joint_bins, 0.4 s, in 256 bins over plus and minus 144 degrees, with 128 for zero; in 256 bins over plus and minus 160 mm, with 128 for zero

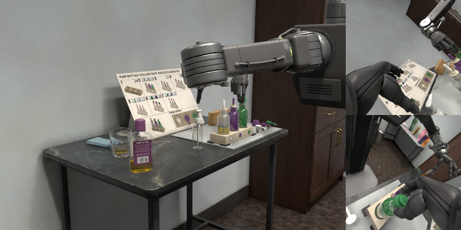R joints 92 50 -97 104 122 -67 -65, 441 -128 162, -1 -2 -100, -34 94 -2, 29, tips 13 17 105, 20 59 106, 5 59 105, -8 35 52, -18 33 47. L joints 78 76 -93 134 5 -17 76, 476 136 220, 47 -43 -77, -57 51 -64, 80, tips 13 7 104, 18 -86 105, 3 -85 106, -11 -86 103, -24 -86 87. Torso joints 657. Base. Camera -310 1153 397, 65 -73 -20, -75 -66 -1

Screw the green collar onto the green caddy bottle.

128 128 128 128 128 128 128 39 128 129 127 127 127 127 128 126 128 128 128 126 128 129 126 128 128 128 128 128 128 128 253 128 128 128 128 128 128 128 128 128 128 128 128 128 128 128 128 128 128 128
